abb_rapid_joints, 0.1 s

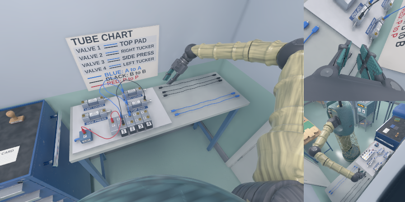R joints 102 55 56 80 -39 -59 69, 824 -367 143, 1 59 -81, 92 32 24, 28. Torso joints 765. Base. Head -18 47. Camera 126 -26 763, 65 -21 -73, -31 -95 0
MoveAbsJ [101.9,54.8,55.7,80.3,-38.9,-58.8,69.5], vmax, fine, tool0;
g_MoveTo 27.9;
Set_torso [764.7];
Set_base [0.0,0.0,0.0];
Set_head [-18.0,47.0];

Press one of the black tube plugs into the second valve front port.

MoveAbsJ [94.5,55.1,59.5,74.1,-26.4,-63.4,65.7], vmax, fine, tool0;
